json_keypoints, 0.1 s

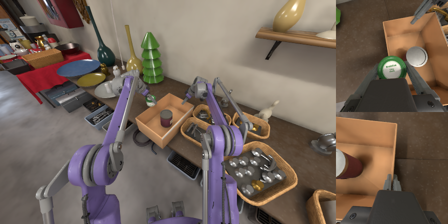R 675 -241 964, 31 27 -91, 66 -75 0, 4. L 646 3 1050, 27 -37 -89, -81 -58 0, 71. Camera 38 -13 1558, 68 -11 -72, -16 -99 0
{"right": {"points": [637.9, -273.3, 1073.1, 667.3, -232.0, 963.7, 682.9, -249.8, 963.7]}, "left": {"points": [613.2, 47.5, 1156.7, 608.8, -23.8, 1050.2, 682.5, 29.1, 1050.4]}}

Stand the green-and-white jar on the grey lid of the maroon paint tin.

{"right": {"points": [637.9, -273.5, 1073.3, 668.4, -233.6, 963.9, 681.5, -248.7, 963.8]}, "left": {"points": [584.3, 3.9, 1150.7, 588.1, -64.4, 1044.2, 650.7, -13.4, 1044.4]}}
